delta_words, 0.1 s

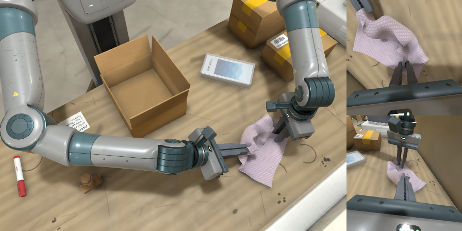R 197 732 289, 80 53 27, 32 0 -95, 2. L 334 793 361, 0 100 2, -16 -2 99, 14. Camera 809, -1 88 48, 100 1 0

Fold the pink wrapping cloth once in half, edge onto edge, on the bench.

R right 0 tipaway 0 close 2 L away 1 tipaway 0 close 5
